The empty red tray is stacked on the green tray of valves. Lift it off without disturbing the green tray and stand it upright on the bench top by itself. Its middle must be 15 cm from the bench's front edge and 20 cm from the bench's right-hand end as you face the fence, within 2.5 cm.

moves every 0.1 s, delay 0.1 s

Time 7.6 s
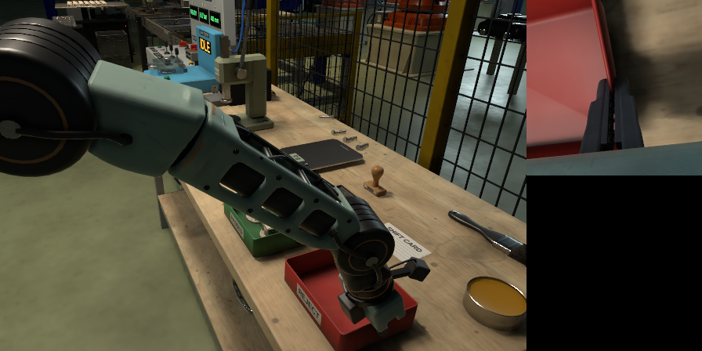C528 R550631359532594514540500409002e454524331

hold
hold
R499499500
hold
R498495500
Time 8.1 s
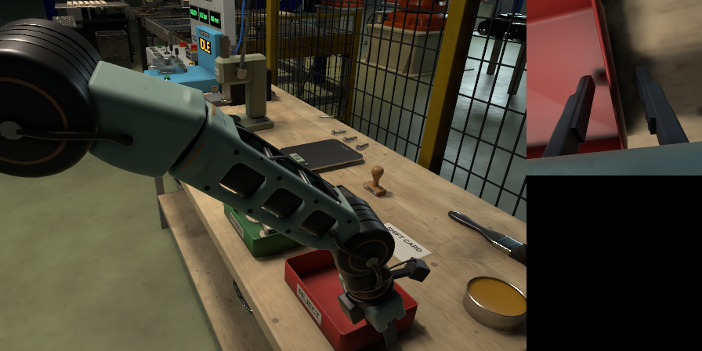C528 R550632359532594514540500409040e454524331

R497488499
R493475497500500500540
R487461494
R481450491
R474445488
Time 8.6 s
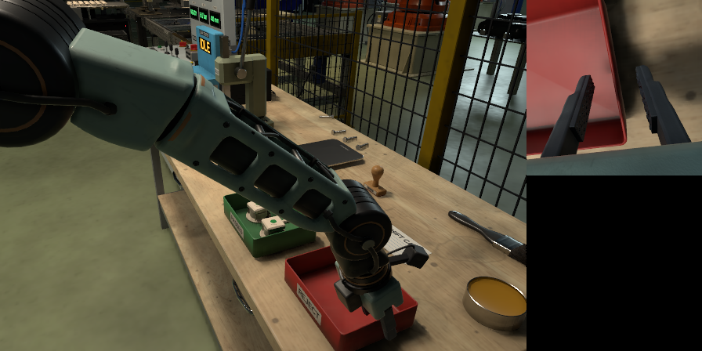C528 R546620358532594514540500409061e450512329

R470449486
R469455485
R472465487
R479475490
R487485494
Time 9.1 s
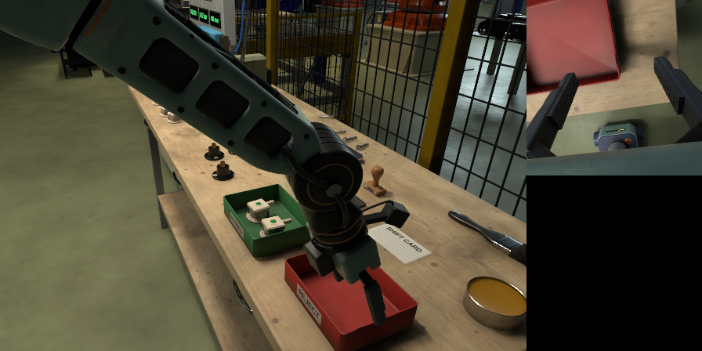C528 R534602353532594514540500409080e439492325

R494493497
hold
hold
hold
hold
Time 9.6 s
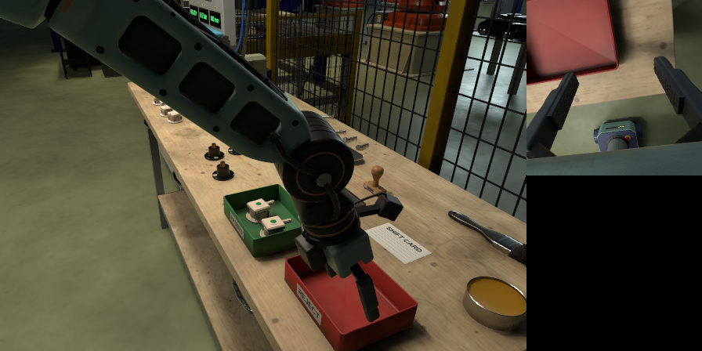C528 R533600352532594514540500409080e438490324

hold
hold
hold
hold
hold
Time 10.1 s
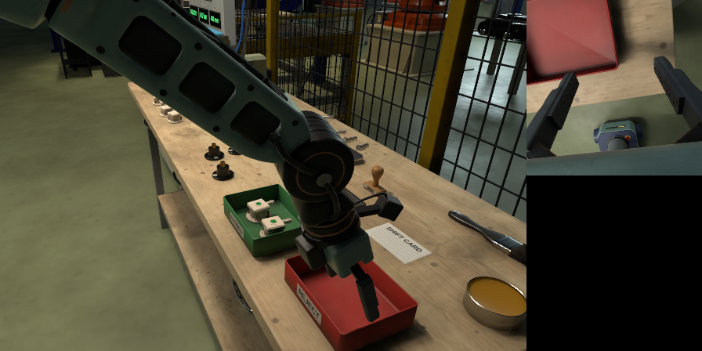C528 R533600352532594514540500409080e438490324

done
